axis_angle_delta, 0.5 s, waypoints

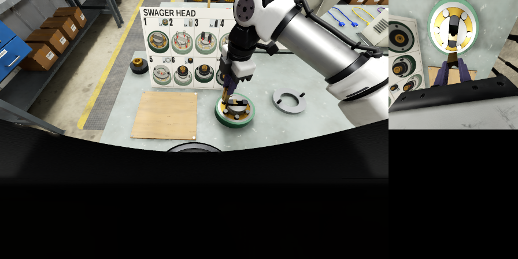R 568 -120 146, 0 0 -100, -95 -31 0, 23. Base. Head 0 63. Camera 233 0 483, 45 0 -89, 0 -100 0

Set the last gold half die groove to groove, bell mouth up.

position: 0.3 -6.4 0.1; rotation: 0.00 0.00 -1.00 19.6; gripper: 0.0
base: 0.0 0.0 0.0
